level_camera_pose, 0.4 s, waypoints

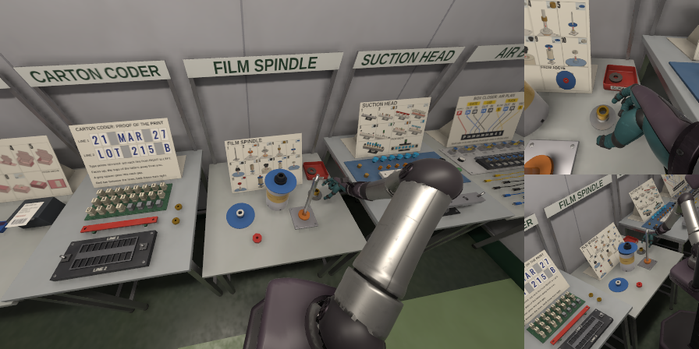R 331 743 552, -55 83 6, 12 1 99, 51, tips 15 2 125, 15 92 126, 6 44 74, -10 40 65, -21 39 59. Base. Head 13 48. Camera 827, 0 74 67, 100 0 0
R583686388445583506512501599051t500500500i500500500m500500500r500500500l500500500 B500500500 E500500

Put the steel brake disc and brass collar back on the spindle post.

R584690394447584511521500598051l501500499
